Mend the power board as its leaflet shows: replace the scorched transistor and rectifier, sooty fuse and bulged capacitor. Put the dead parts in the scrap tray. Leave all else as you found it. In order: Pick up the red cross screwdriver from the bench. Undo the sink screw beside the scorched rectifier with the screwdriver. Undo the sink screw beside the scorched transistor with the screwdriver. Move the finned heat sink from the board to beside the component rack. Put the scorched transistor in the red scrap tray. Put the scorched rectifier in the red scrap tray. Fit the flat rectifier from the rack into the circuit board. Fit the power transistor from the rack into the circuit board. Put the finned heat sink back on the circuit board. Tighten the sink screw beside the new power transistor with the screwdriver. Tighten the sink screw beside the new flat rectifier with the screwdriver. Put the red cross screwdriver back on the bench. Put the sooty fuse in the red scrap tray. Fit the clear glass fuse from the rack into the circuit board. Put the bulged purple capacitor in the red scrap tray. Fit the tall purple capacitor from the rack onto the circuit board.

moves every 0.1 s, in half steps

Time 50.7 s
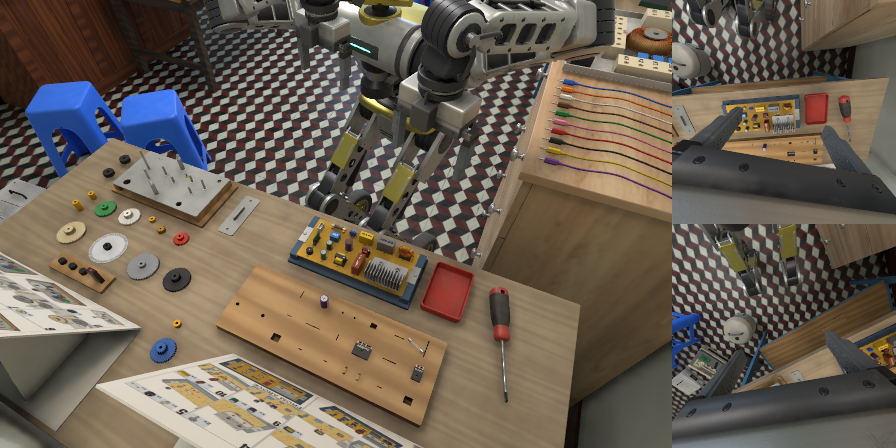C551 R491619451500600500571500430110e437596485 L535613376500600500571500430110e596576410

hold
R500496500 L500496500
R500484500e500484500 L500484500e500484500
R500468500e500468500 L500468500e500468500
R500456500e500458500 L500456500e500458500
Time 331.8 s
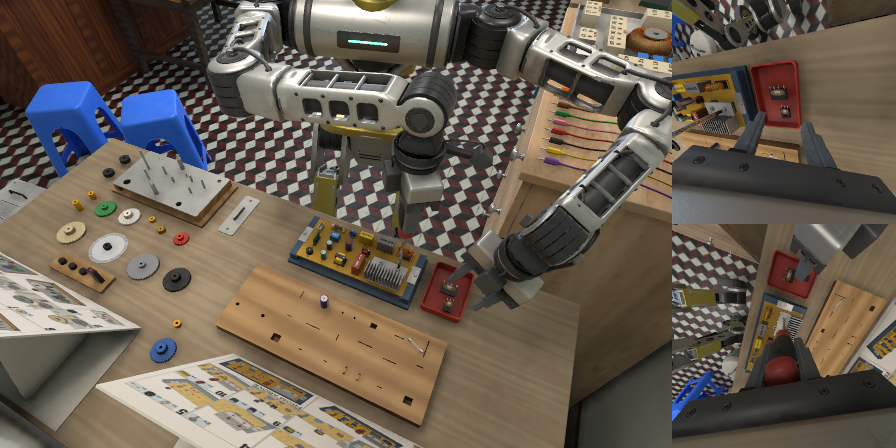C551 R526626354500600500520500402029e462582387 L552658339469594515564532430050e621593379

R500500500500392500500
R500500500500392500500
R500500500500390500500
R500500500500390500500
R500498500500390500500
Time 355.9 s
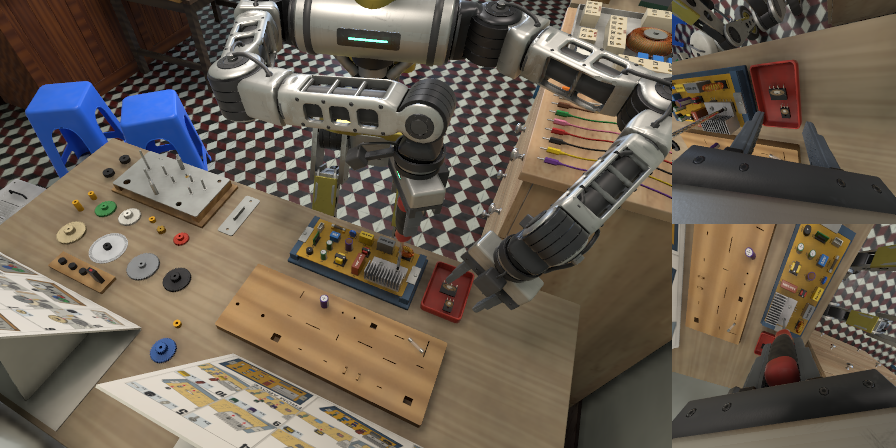C551 R526628354500600500482499598029e462583387 L552658339469594515564533430055e620593379

R502446502498474500500e507460507
R502466500498450500500 Le500500500
R500488500500428500500
R500498500500410500500
R500504500500398502500
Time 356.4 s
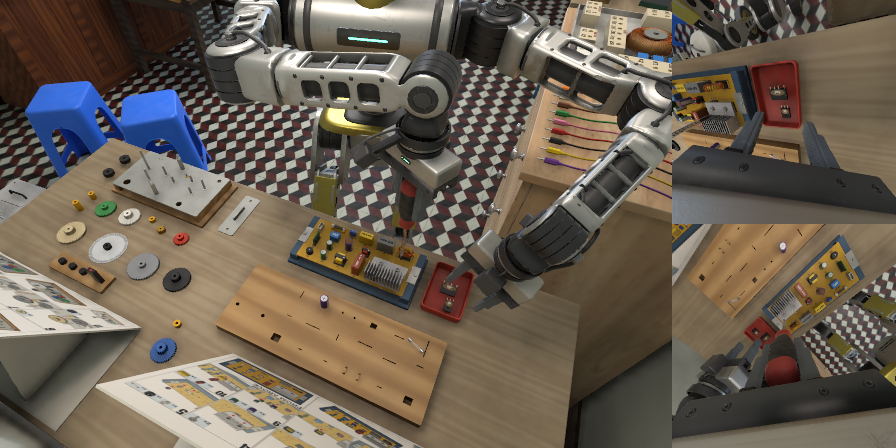C551 R526620354501600500435500576029e463577388 L552658339469594515564532430055e620593379

R500500500500392502500
R500500502500390500500
R500500502500390500500
R500500500500390500500 L500498500
R500500500500390500500 L502492496502494498500
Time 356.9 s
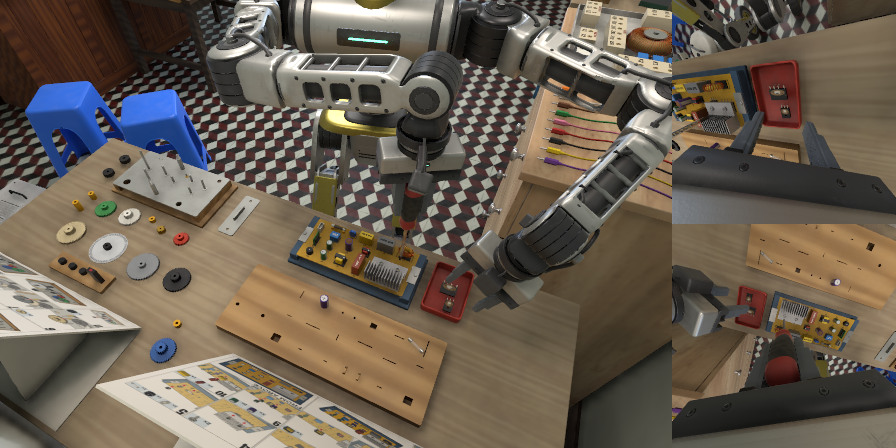C551 R526620354500600500401500484029e463578388 L552658339469594515564532430055e620593379

R500500500500390500500e498492504 L505484494504488496500
R498498500500392500500 L507474491509482495500
R498496500500392500500 L511466489513476493500
R500498500500390498500 L511464487513472493500e494480495
R500500500500390500500e498506500 L511466489513472493500
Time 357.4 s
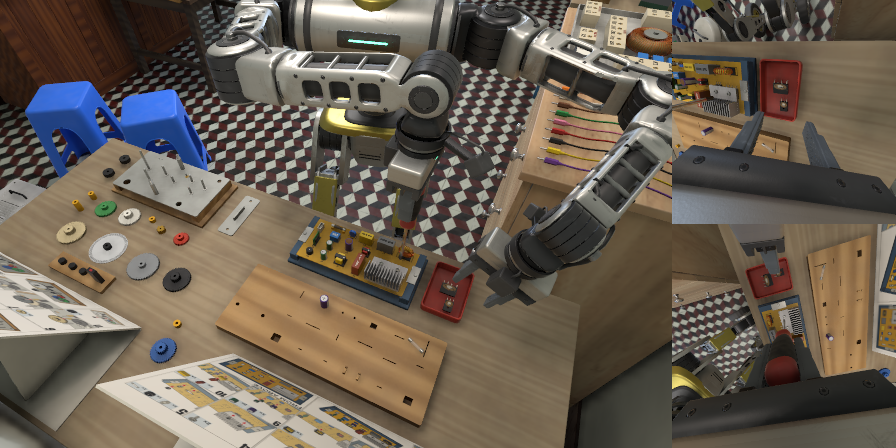C551 R526620355500600500453500412029e463577388 L554652336471594517575534444055e620591379

R500500500500390500500 L511468489513474493500e494482495
R500500500500392500500e502510500 L513466489513474493500
R500498500500402500500 L509462491511474493500e494478495
R498502500500418500500e500508500 L509468493513474491500
R500498498494450495500 L505464490513474493500e491480493
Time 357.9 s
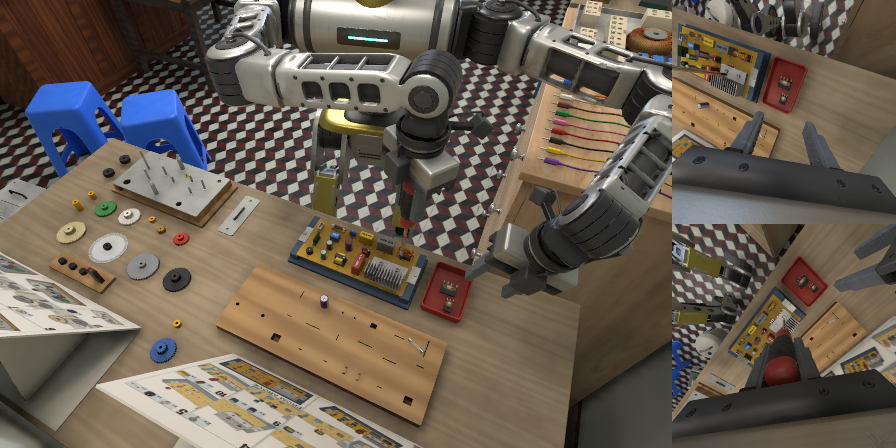C551 R526620354500600500552500414029e463578387 L557641333472594521590533471055e618587377

R500502496489480491500 L503468494513472493500
R501498492483496486500 L497464494511472493500
R503502490480498482500 L494468497513474493500
R503502488476496479500 L492468497513474493500
R503502490476496479500 L490470499513474493500
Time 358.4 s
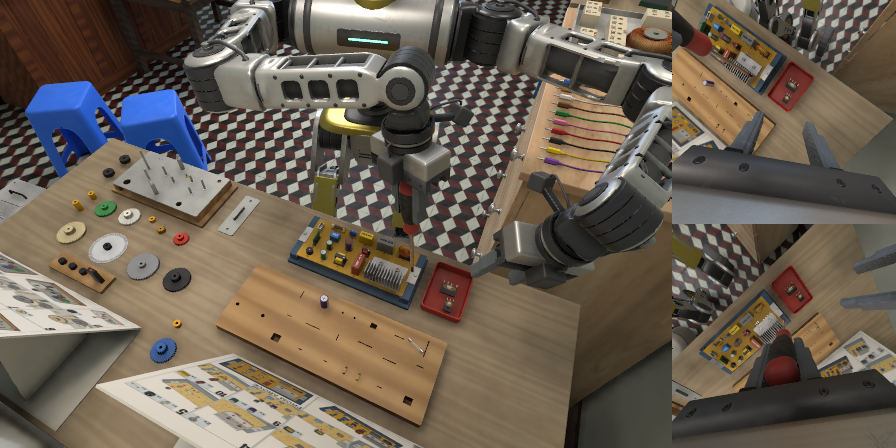C551 R526620352514598484559478422029e453581388 L557632332472593525596529499055e616584376

R503500490476496479500 L488470501513474493500
R503500488476496479500 L484470500513474493500
R501500488476496479500 L478472504511474493500
R501500490476498479500 L475474506513472493500
R501498492476498479500 L473472507513474493500
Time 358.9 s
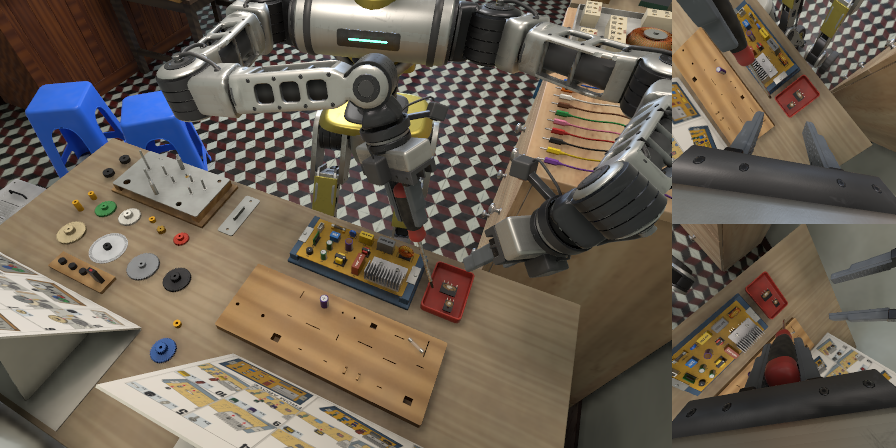C551 R527620350531588465555453431029e441586390 L552625333472592528595522523055e612580373

R501498490476496479500e465542510 L473472507513474493500e484480494
R501498490476496479500 L469474511513474493500
R503496490476496479500 L465474512511472493500
R503494492476496479500 L463474512511474493500
R503498492476496479500 L465474512513474493500
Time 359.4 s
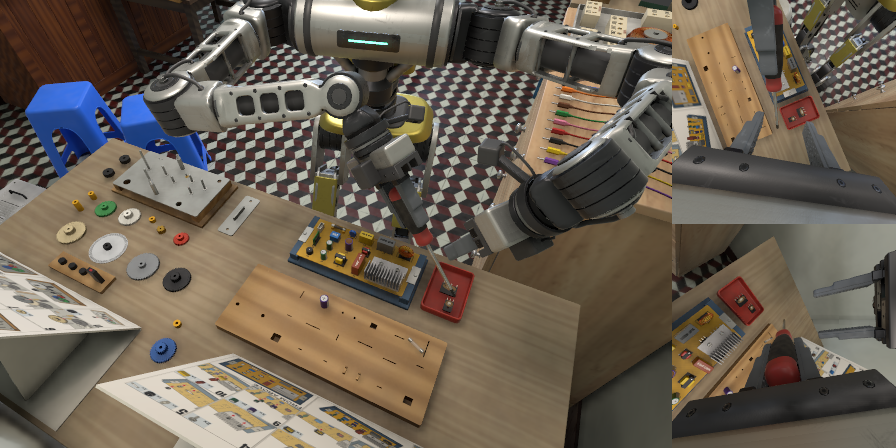C551 R527619347549568446545427448029e432596394 L543617336470590531585511551055e608576371

R501498492476496479500 L465474510513472493500
R501496492476496481500 L467476511513474495500
R500496496480498484500 L473482509511480495500
R502498498487498489500 L479488506506486497500
R500498498493500493500 L490494501502492498500
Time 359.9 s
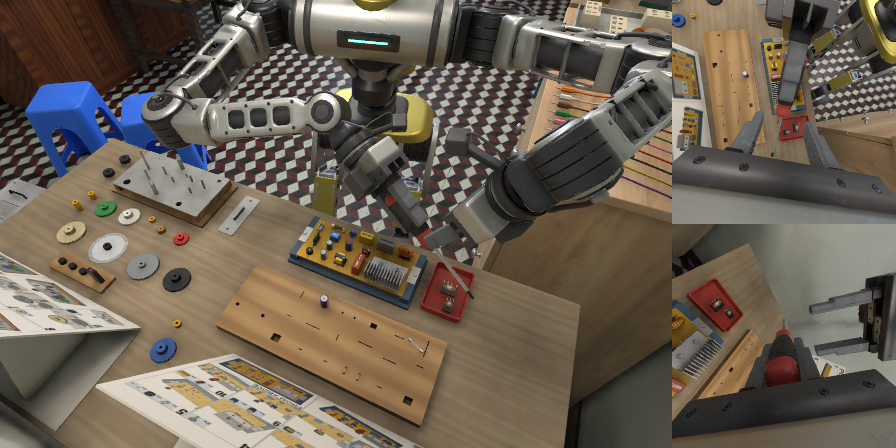C551 R528619345560548437534413465029e426605398 L535612338468588534573500568055e603573370

hold
hold
L493512505e500514500
L487528513
L484538516
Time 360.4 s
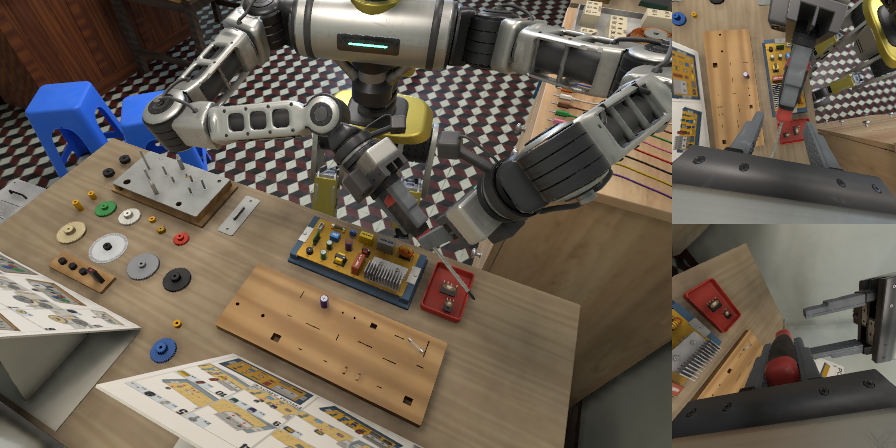C551 R528619345560547436532412466029e426607398 L533615339468588534572500569055e603575370

L484538516
L486534515
L489526511
L491518507
L496512504
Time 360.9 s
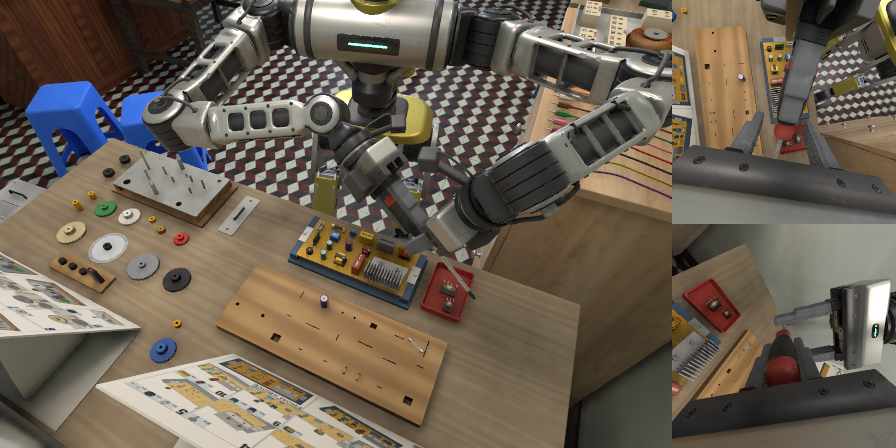C551 R528619345560547436532412466029e426607398 L530622343468588534572500569055e604578369

hold
hold
hold
L500500500500500500460
L500500500500500500460
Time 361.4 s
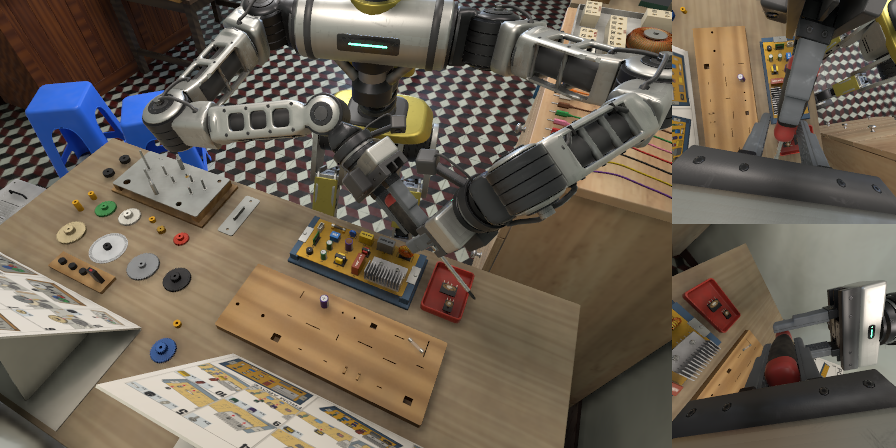C551 R527619345560547436532412466029e426607398 L530623343468588534573500569027e604579369

L500500500500500500462
hold
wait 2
R502500502500498500526
hold
hold
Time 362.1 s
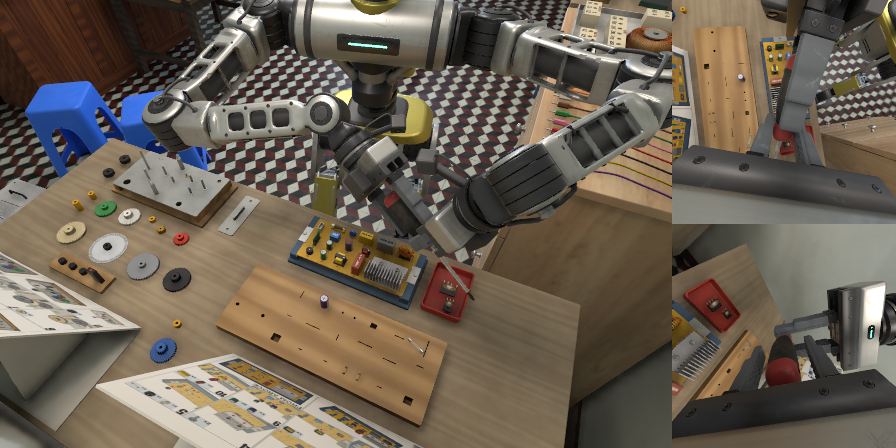C551 R528619345561547436533412466055e426607398 L530623343468588534572500569027e604579369

hold
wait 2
R496496504
R487490513
R477482524 L506500497
R467476533 L517502488
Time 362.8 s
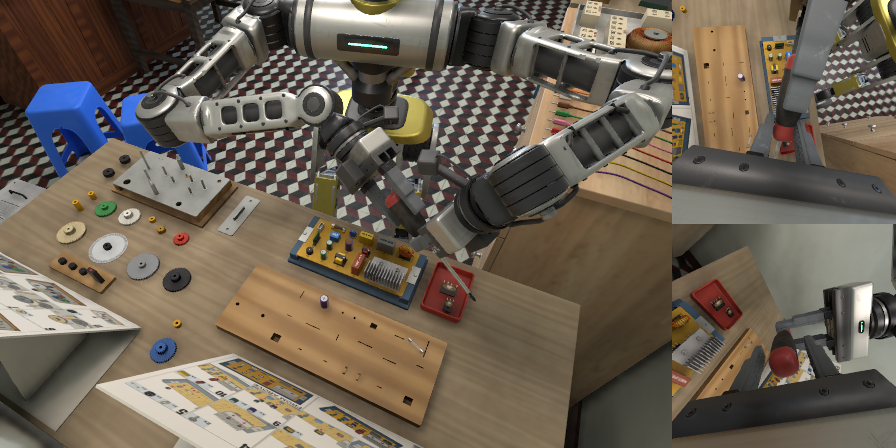C551 R524616349561547436533412466055e423606400 L530623342468588534573500569027e604579369

R460474536 L526508479
R456478534 L532514477500504500500
R455486532 L534520479496510498500
R453492529502500502500 L534522481490520497500
R449500525502500504500 L534522485486526497500
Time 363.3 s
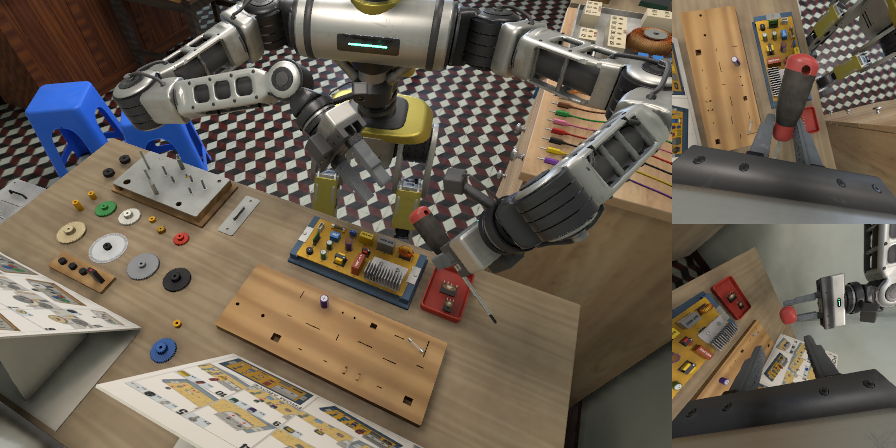C551 R512612358560548436534412465055e412603408 L539628337472590533579502561027e605581370

R445506523503500506500 L531524487486528497500e502498502
R442512520503500506500 L531526489488528495500
R440518516503500506500 L529524489488528495500
R442524514503500506500e460492558 L527524491486528495500
R444528512503500506500 L527526491486528497500
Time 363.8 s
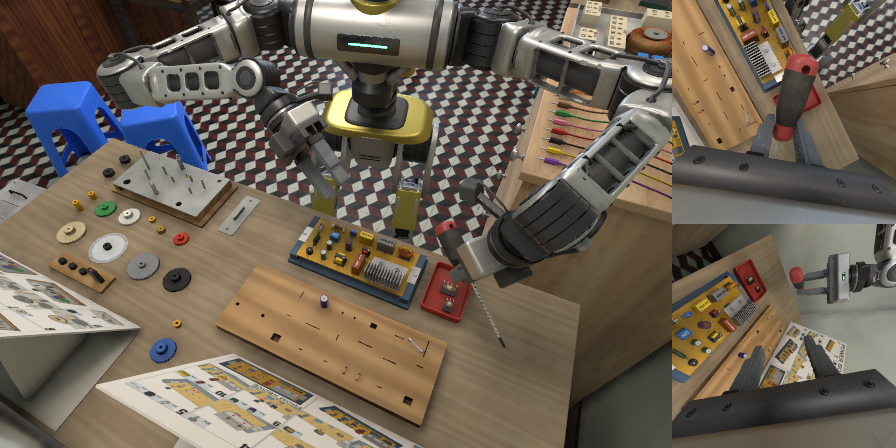C551 R498616362557553437538415463055e400601422 L547634334483594528592505540027e606581370

R444530512503500506500 L525526490486528497500
R444534512503500506500 L525528490488526497500
R444534514503500506500 L525524489488526495500
R446534515503500506500 L527524487486528495500
R446534515503500506500 L527524487486528497500
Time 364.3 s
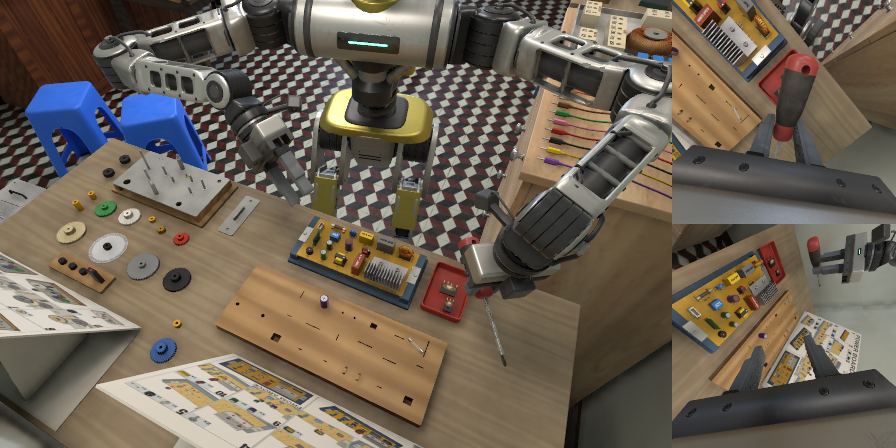C551 R481625367554558439543419461055e392600438 L554642330494598518599504511027e608583371

R444536514503500506500 L525526489486528497500
R444536514503500506500 L525530492486528497500
R444534512503500508500 L527532493488528495500
R444532512503500508500 L529534491490524497500
R444532514503500506500 L527538489490520497500
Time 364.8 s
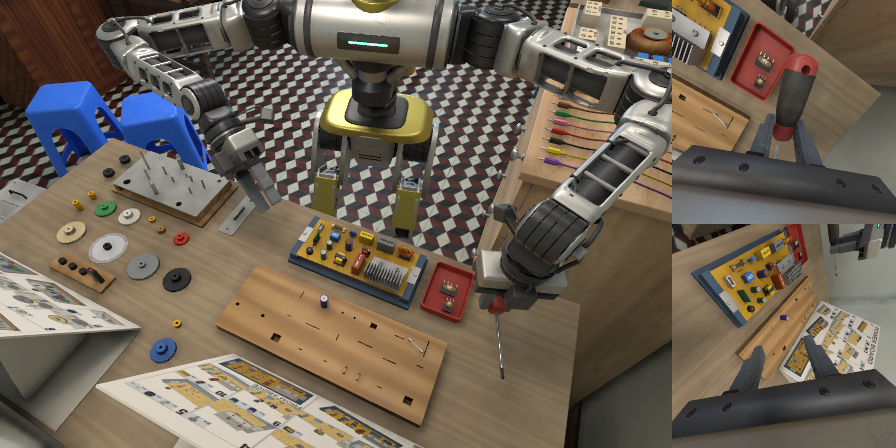C551 R468634370550563441548423459055e389598454 L561650328500600509599501488027e612586373

R450530513504500504500 L527542491492512497500
R461526508504500504500 L523544492496506500500
R475516506 L523550492
R490506503 L525554492
R498502500 L521550494
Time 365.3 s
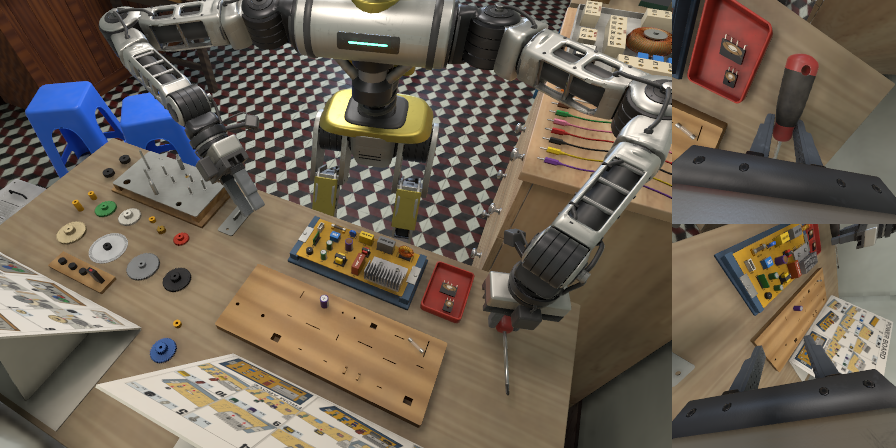C551 R459639373549565442550425457055e388597461 L568664326501600506598500482027e614591374

L508540499
L502526500
L500512500
hold
hold
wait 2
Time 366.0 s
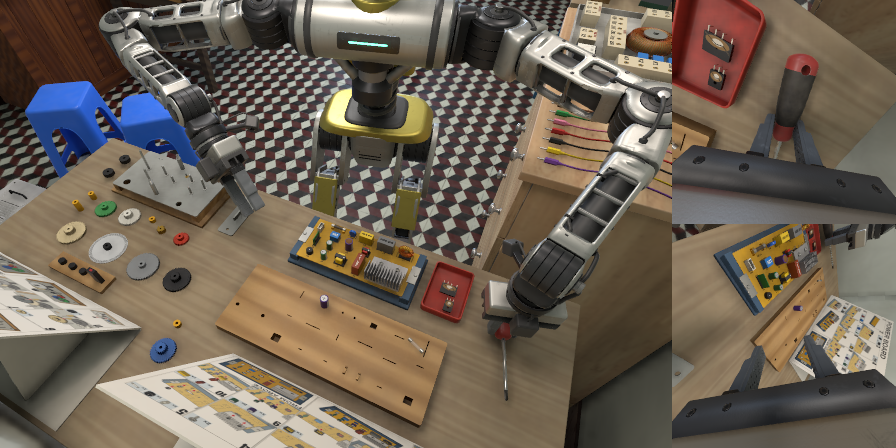C551 R459639372549565442550425457055e388597461 L569669326501600506598500482027e614594374

Re500512500 L498504500e500510500
L498510500
L500510500
L500506498
hold
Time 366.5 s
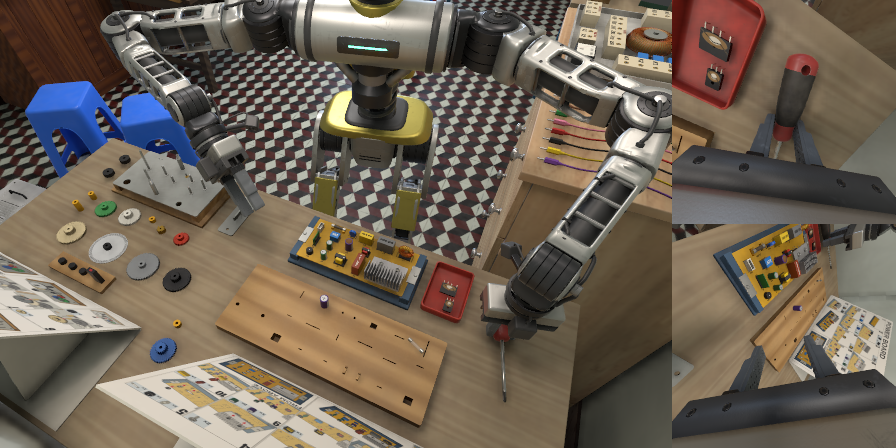C551 R459639372549565442550425457055e388598461 L569671325501600506598500482027e614595374

hold
L500500500
hold
L500500500500500500528
hold
hold
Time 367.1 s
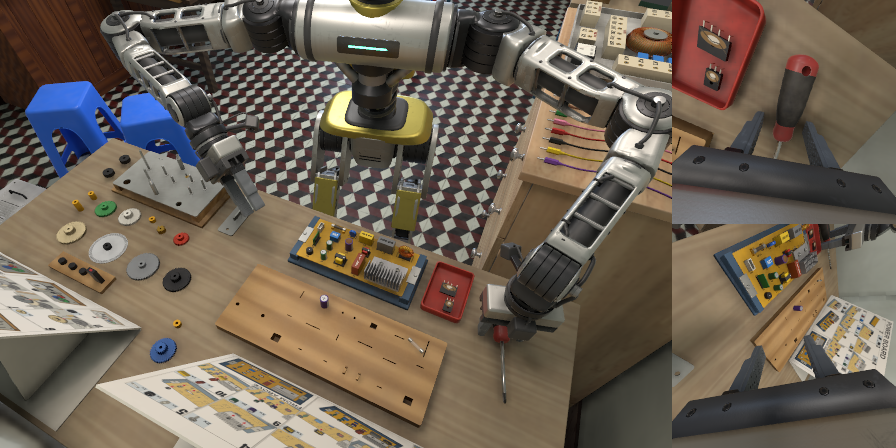C551 R459639372549565442550425457055e388598461 L569671325501600506598500482055e614596374

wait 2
L500498500
L500492500
L502478500
L502466500
L500456502
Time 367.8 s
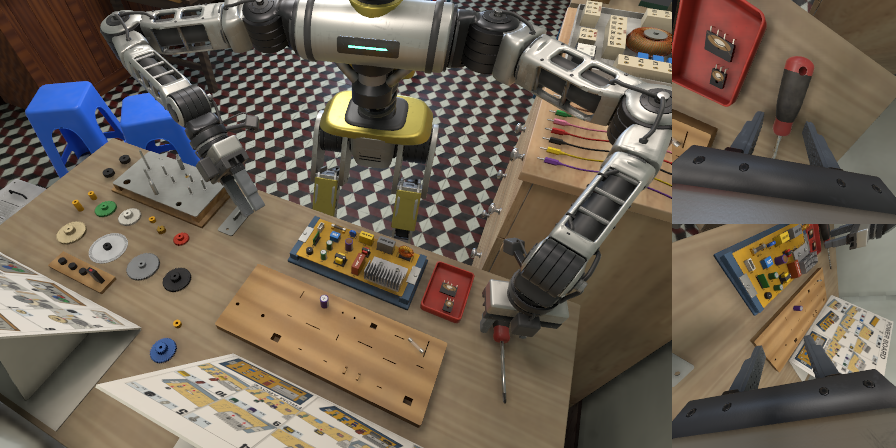C551 R459639372549565442550425457055e388598461 L569668325501600506598500482055e615594375

L498456502
L498472502
hold
L500500500
L500500500
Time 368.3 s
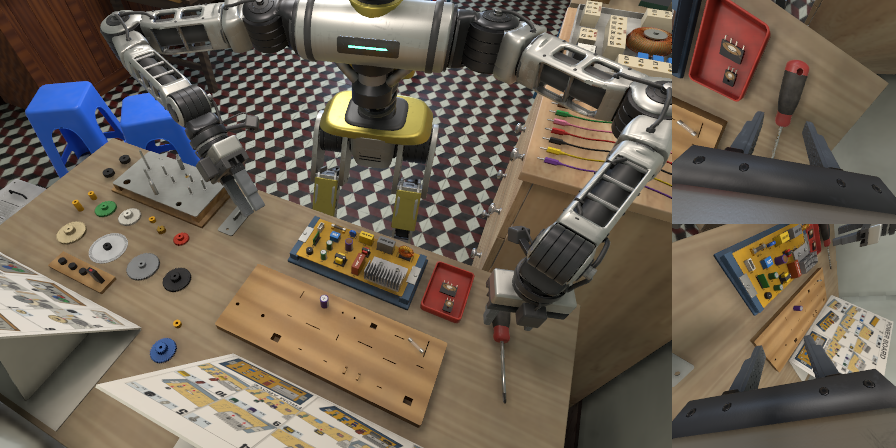C551 R459639372549565442550425457055e388598461 L569661326501600506598500482055e616592375

L498498502500500500460
L491488505498506500460
L483478510496514502460
L470468519494522501500
L463466524492528501500
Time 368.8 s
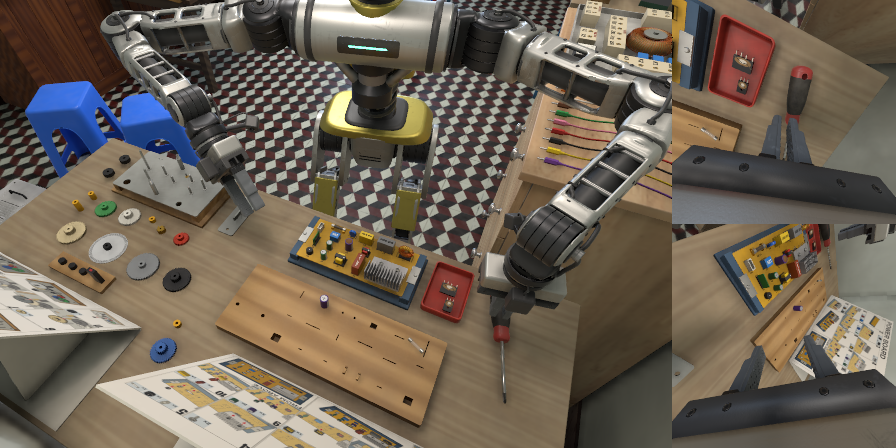C551 R459639372549565442550425457055e388598461 L564655329501600502595500470009e616591376

L459474530494532501500
L456484534498534502500
L454492536500534500500e489490491
Re500500500 L454498536500534500500
L454502536500534500500e483494488
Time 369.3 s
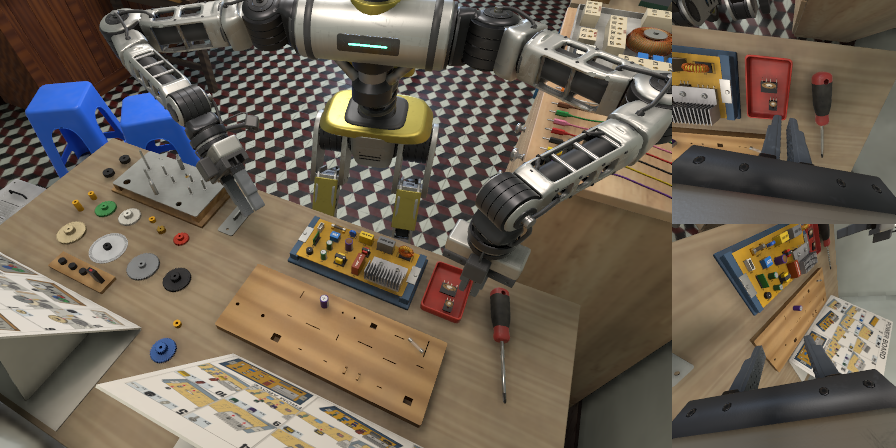C551 R459639372549565442550425457055e388598461 L552653338500600499581500442009e614589374

L454502536502534500500
L454498536502534500500
L454502538502534500500
L454502538500532502500
L454500538500532502500
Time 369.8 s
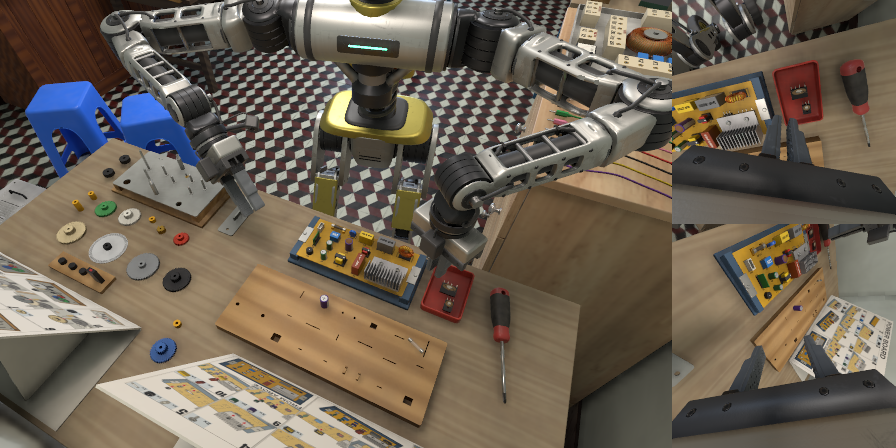C551 R459639372549565442550425457055e388598461 L539653348500600500559500419009e608588371

L454500538500534500500
L454500536500534500500
L454500536500534500500e466492482
Re500500500 L454500536500534500500
L454500538500534500500
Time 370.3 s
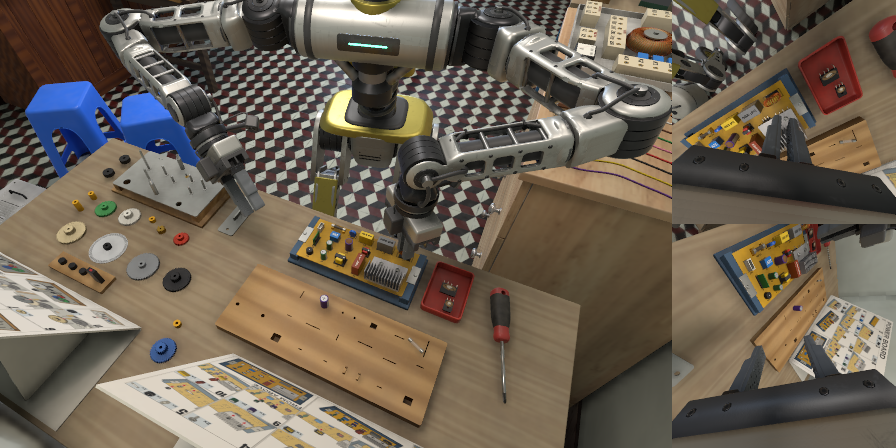C551 R459639372549565442550425457055e388598461 L527653358500600500530500405009e599588366

L454500538500532500500
L454496536500532500500e457492486
L456502536502534500500
L454502536500534500500
L454502536500534500500
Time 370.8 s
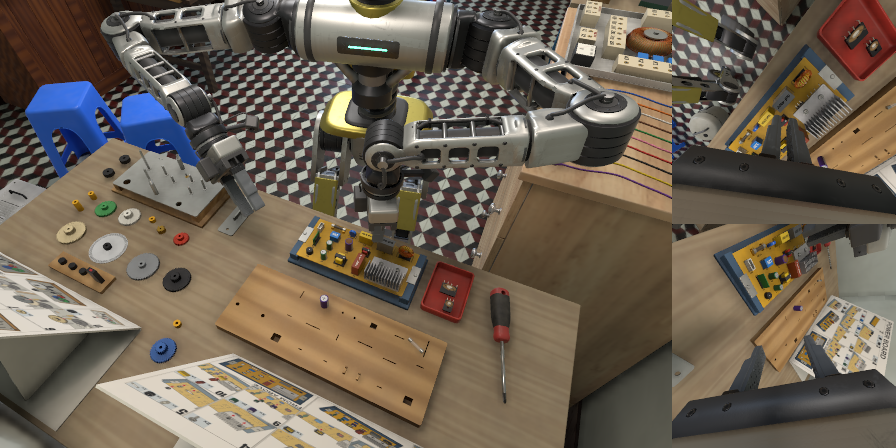C551 R459639372549566442550425457055e388599461 L515653368500600500499500400009e587588362

L454502536500534500500
L454502536500532500500
L456504536500532500500
L456506536502534502500
L458516534502534502500e452504497
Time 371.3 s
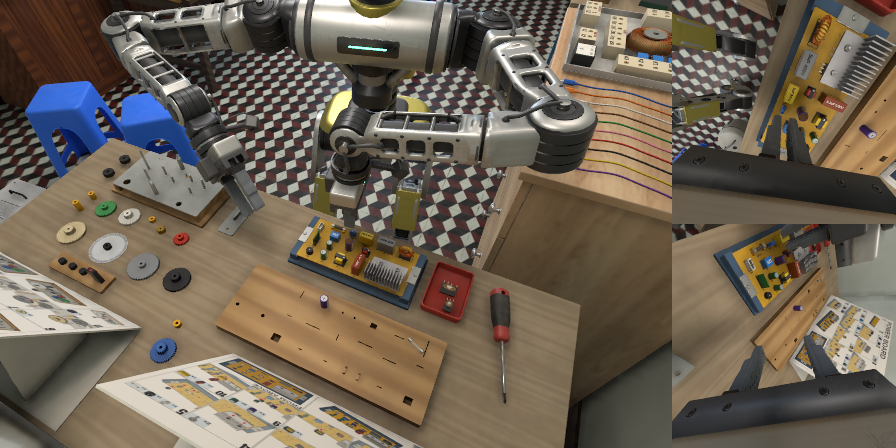C551 R459639372548565442550425457055e388599461 L504654377500600500471500404009e573589360

Re500496500 L463528530500530500500
L474534519500520500500
L487534511500510500500
L494516501
hold
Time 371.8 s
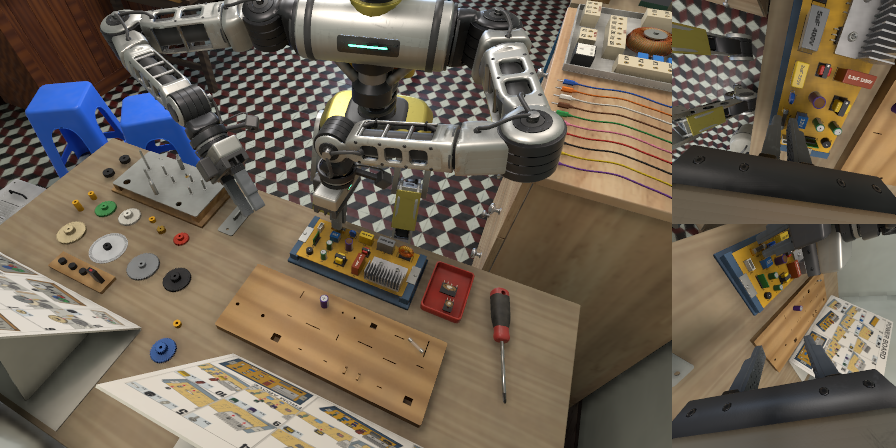C551 R459639372549565442550425457055e388598461 L498661382500600500456500410009e565593360

hold
hold
L500506502
L500510502
L500512502
L500510500
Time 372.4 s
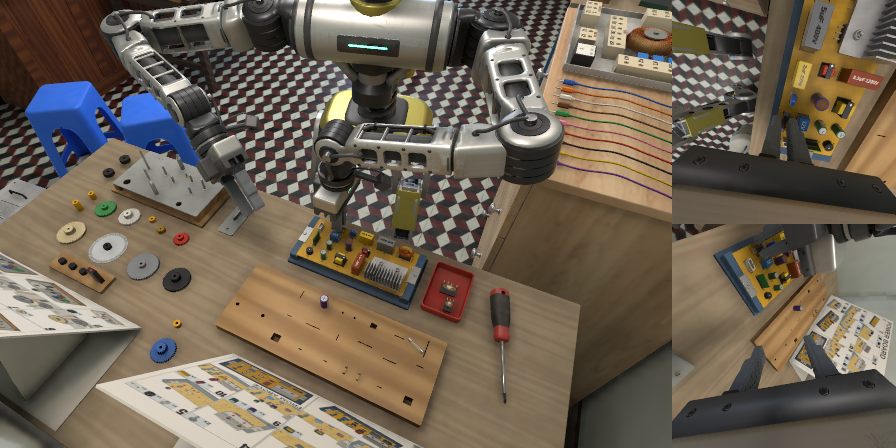C551 R459639372549565442550425457055e388598461 L498663382500600500456500410009e565594360

hold
hold
hold
L498504500
L498506500
L500506500
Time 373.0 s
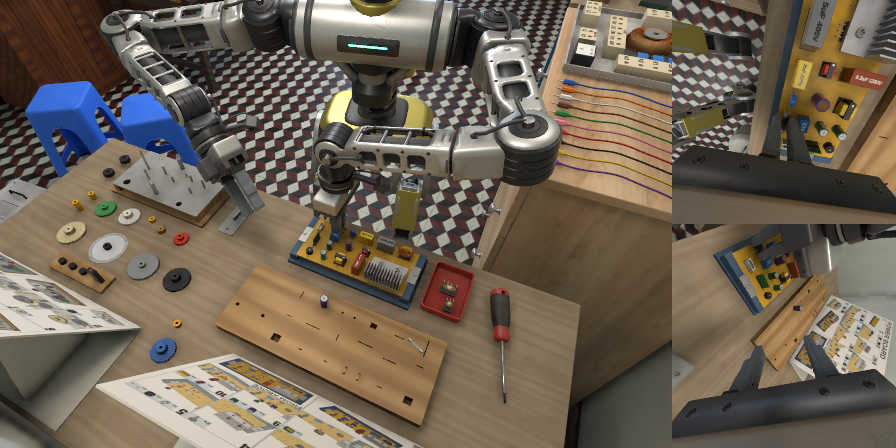C551 R459639372549565442550425457055e388598461 L497664382500600500456500410009e565595360

L500506500
hold
hold
hold
L500500500500500500491
hold
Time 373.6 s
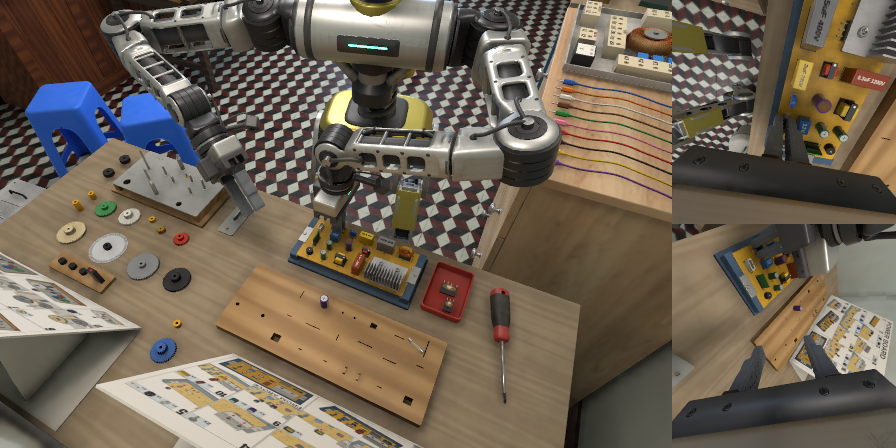C551 R459639372549565442550425457055e388598461 L497665382500600500456500410005e564595360

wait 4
L500498500
hold
hold
L500494500
L500490500
L498488500
L498486502e498486500
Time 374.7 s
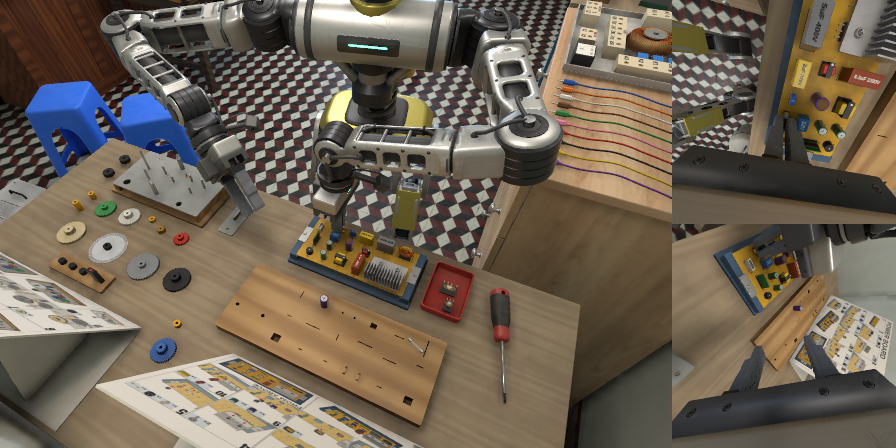C551 R459639372549565442550425457055e388598461 L497663382500600500456500410005e565594360

L500488502
L500488500
L500486500
L500486500
L500492500
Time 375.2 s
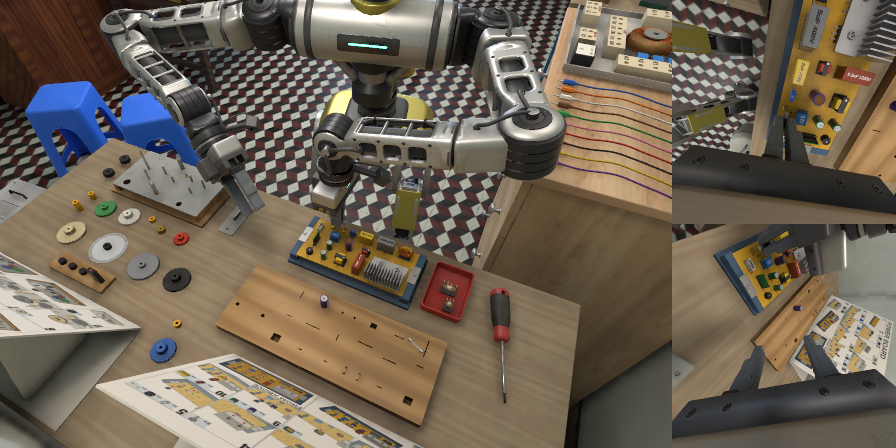C551 R459639372549565442550425457055e388598461 L497659382500600500456500410005e565592360

hold
hold
hold
L509490493500502500500
L520480484500506500500
L533478471500508500500
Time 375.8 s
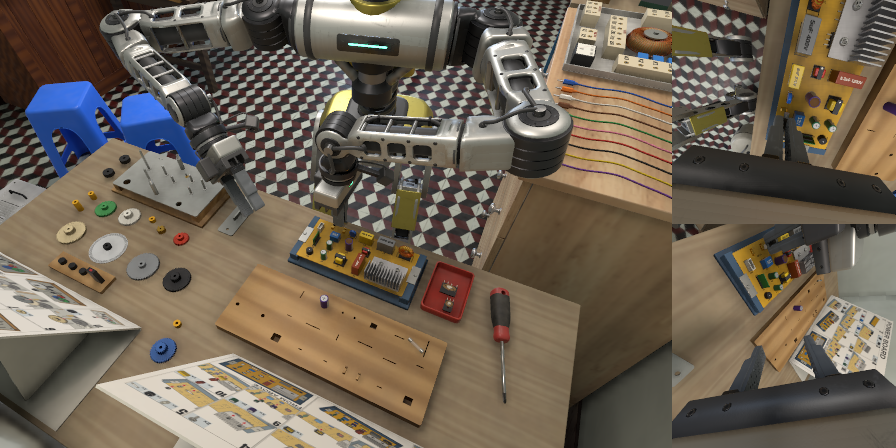C551 R459639372549565442550425457055e388598461 L499657380500600500454500411005e567590360

L542482460500512500500
L551490453500514500500
L553496451500514500500
L555500451500512500500
L555500451500512500500
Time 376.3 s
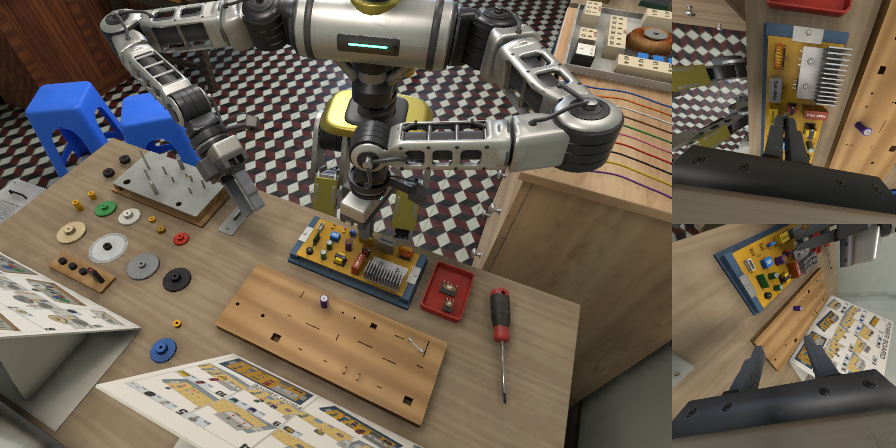C551 R459639372549565442550425457055e388598461 L511655370500600500445500417005e584589361

L555500453500514498500
L555502451500514498500
L555502449500514500500e549494517
L555502449500514500500
L553500451498512500500
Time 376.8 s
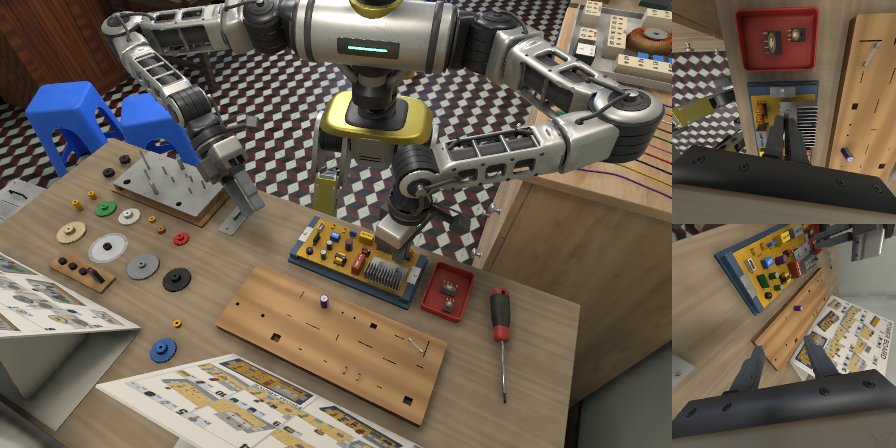C551 R459639372549566442550425457055e388599461 L527655355500600501433500425005e598589365

L551502451498512500500
L551510455500514500500
L546518460500512500500
L539536470500510500500
L530550477500508498500
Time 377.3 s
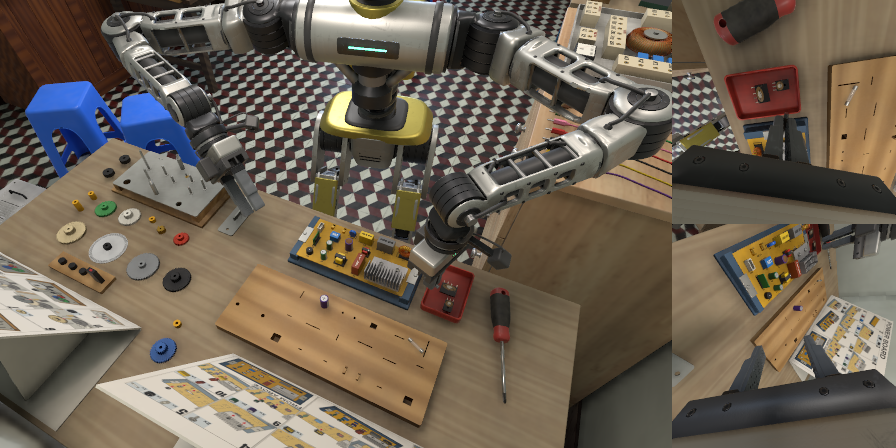C551 R459639372549565442550425457055e388599461 L540659343500600500425500433005e606592369

L518548486e504514502
L506536497
L500518500
hold
L500500500
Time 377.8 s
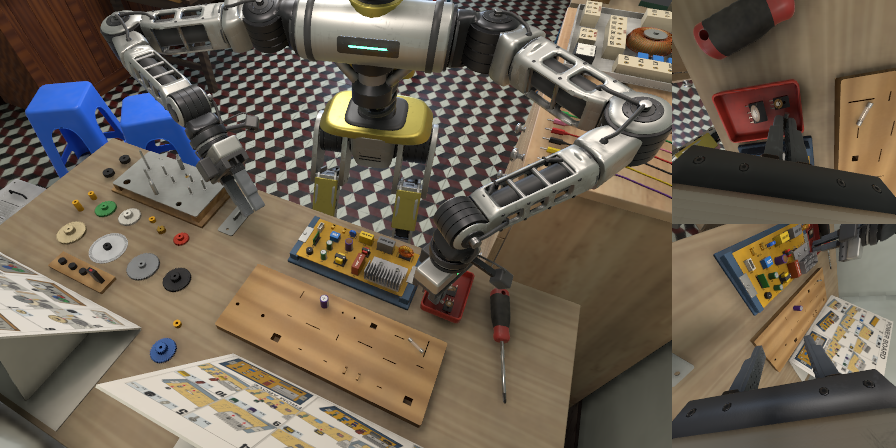C551 R459639372549565442550425457055e388599461 L542667342501600500424501435005e606594369

hold
hold
L500506500
L502514500
L502518500
L500516500
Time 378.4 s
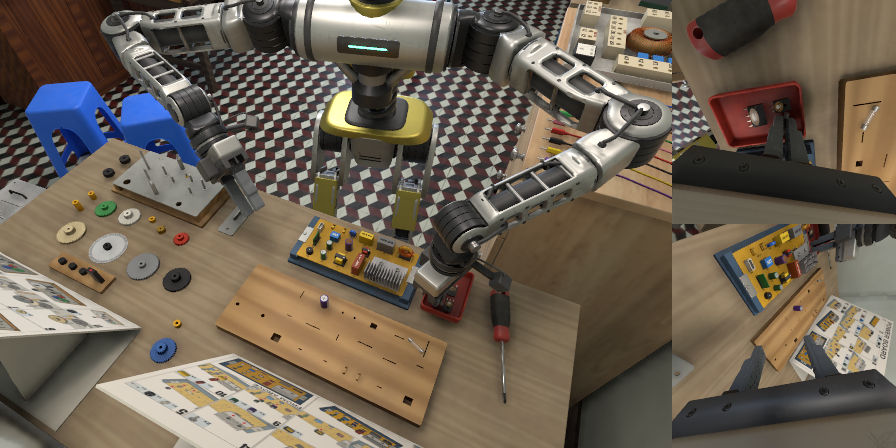C551 R459639372549565442550425457055e388599461 L543670342501600500424501434005e606595369

hold
hold
L500500500
hold
L500500500500500502515
L500500500500500502505
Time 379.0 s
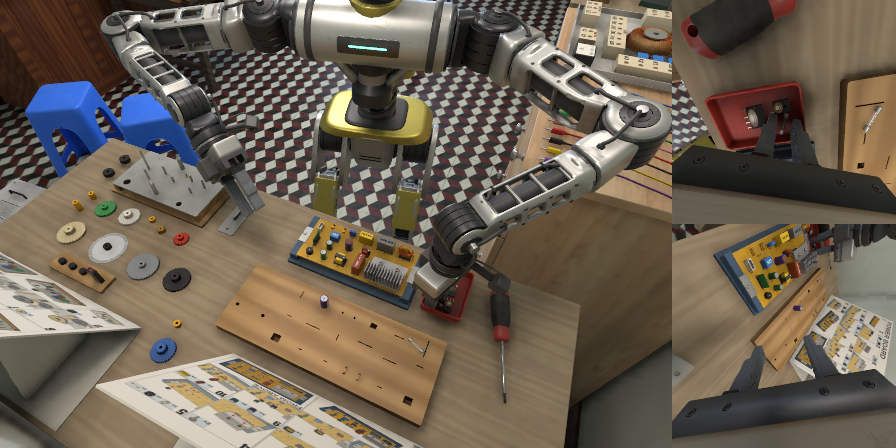C551 R459639372549565442550425457055e388599461 L543671342500600500424500434019e606596369

hold
hold
L500498500
L500492500
L502486498
L502488498
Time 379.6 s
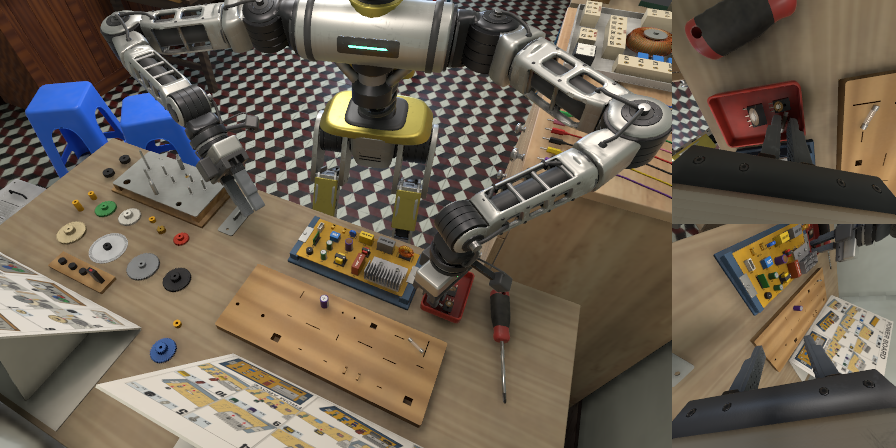C551 R459639372549565442550425457055e388599461 L543670342500600500424500434010e607595369

hold
hold
hold
L498488498
L495474493
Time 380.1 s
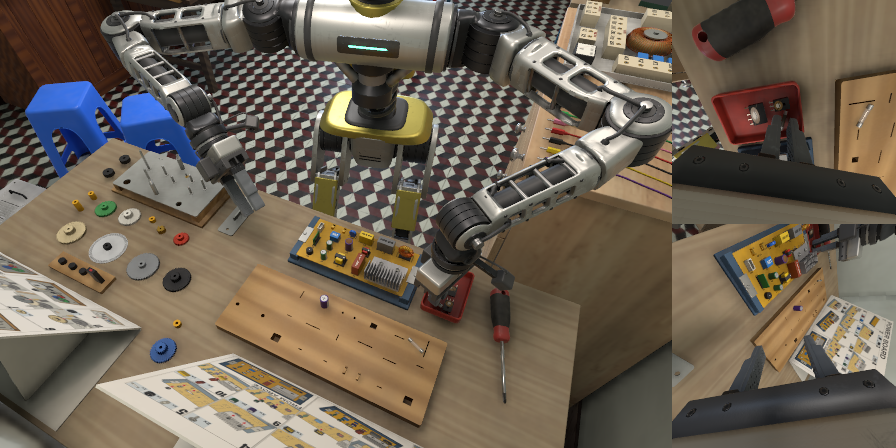C551 R459639372549565442550425457055e388599461 L543667341500600500424500434010e607595370

L490470483
L485474470
L478484458
L475494451e458494480
L473500447
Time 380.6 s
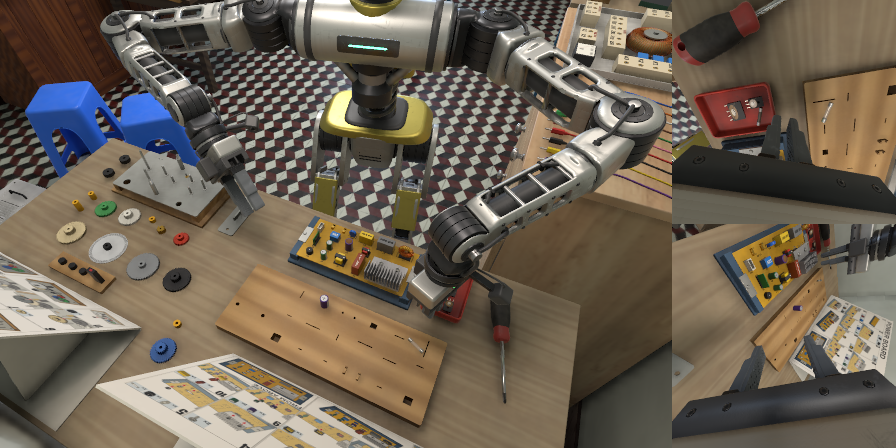C551 R459639372549565442550425457055e388598461 L537662331500600500424500435010e600593366

L471502447498498500500
L471506451
L472506455
L479510466
L488514477
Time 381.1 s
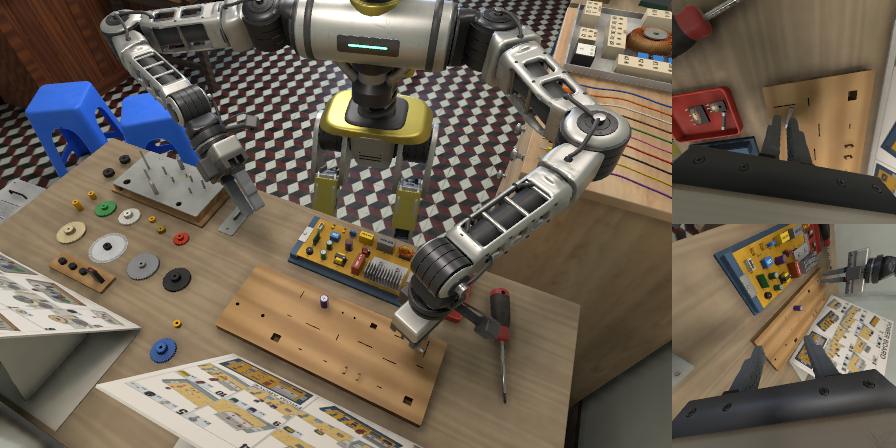C551 R459639372549565442550425457055e388598461 L530664320500600500425500434010e588595362

L495512487
hold
hold
hold
L500502500
L498508500
